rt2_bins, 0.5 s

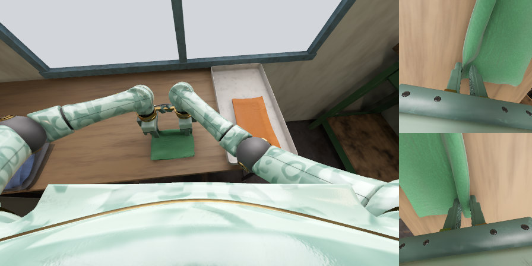R 412 54 795, -15 -1 -99, 98 11 -15, 17. L 403 190 795, -12 -1 -99, -99 -11 12, 16. Base. Head 0 64. Camera 116 0 1385, 44 0 -90, 0 -100 0

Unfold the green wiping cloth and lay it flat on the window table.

0 126 128 129 128 129 128 238 125 128 128 127 129 127 239 128 128 128 128 128
